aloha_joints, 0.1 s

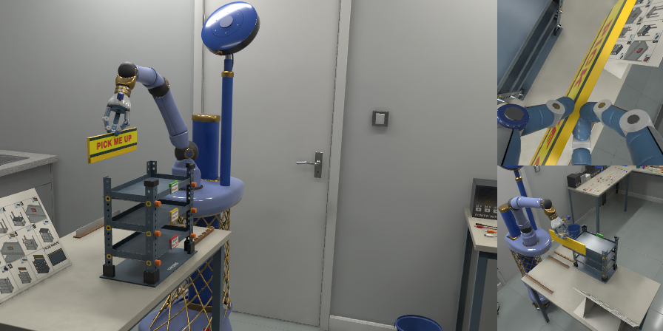R joints -130 -22 -117 73 -23 69 99, 608 -37 454, 47 2 -88, 3 -100 -1, 3, tips 0 -14 145, 4 5 144, -5 5 144. Torso joints 588. Base. Camera 2270 1068 738, -93 -32 -20, -33 94 3
[-2.277, -0.379, -2.036, 1.275, -0.401, 1.199, 1.721, 0.02, 0.000, -0.014, 0.145, 0.004, 0.005, 0.144, -0.005, 0.005, 0.144, 0.588, 0.000, 0.000, 0.000]

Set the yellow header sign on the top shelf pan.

[-2.411, -0.441, -2.073, 1.187, -0.481, 1.233, 1.783, 0.22, 0.000, 0.014, 0.126, -0.025, -0.015, 0.114, 0.023, -0.013, 0.115, 0.588, 0.000, 0.000, 0.000]
